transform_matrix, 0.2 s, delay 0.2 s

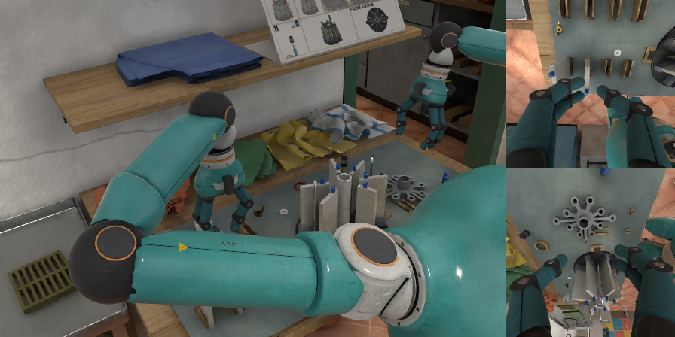R 428 -251 188, 0 26 -97, -100 0 0, 69, tips 0 -44 146, 12 42 147, -12 43 146. L 370 298 201, 0 0 -100, -1 -100 0, 17, tips 0 18 145, 12 -17 146, -12 -17 147. Base. Camera -257 574 753, 74 -41 -53, -51 -86 -6
right matrix: -0.002 -1.000 0.000 0.428 -0.966 0.002 0.259 -0.251 -0.259 0.001 -0.966 0.188; gripper: 0.069; thumb: 0.000 -0.044 0.146; index: 0.012 0.042 0.147; middle: -0.012 0.043 0.146
left matrix: 1.000 -0.014 0.004 0.370 -0.014 -1.000 -0.004 0.298 0.004 0.004 -1.000 0.201; gripper: 0.017; thumb: 0.000 0.018 0.145; index: 0.012 -0.017 0.146; middle: -0.012 -0.017 0.147
base: 0.000 0.000 0.000

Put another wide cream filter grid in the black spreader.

right matrix: -0.005 -1.000 0.000 0.428 -0.966 0.004 0.257 -0.251 -0.257 0.001 -0.966 0.188; gripper: 0.070; index: 0.012 0.043 0.147
left matrix: 1.000 -0.005 -0.001 0.368 -0.005 -1.000 0.002 0.304 -0.001 -0.002 -1.000 0.150; thumb: 0.000 0.017 0.145; index: 0.012 -0.016 0.146
